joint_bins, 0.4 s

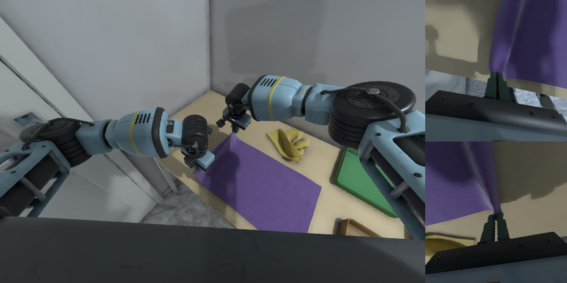R joints 114 7 -116 60 -89 65 -88, 635 -80 75, 20 -8 -98, 59 81 5, 7. L joints 96 25 -90 107 -108 90 -134, 429 71 75, 3 4 -100, -59 -80 -5, 3. Torso joints 438. Base. Head 3 52. Camera 172 4 563, 62 3 -78, 5 -100 0

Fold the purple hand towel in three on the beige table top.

147 159 127 179 121 127 148 14 136 109 131 138 134 145 154 1 128 128 128 128 128 128
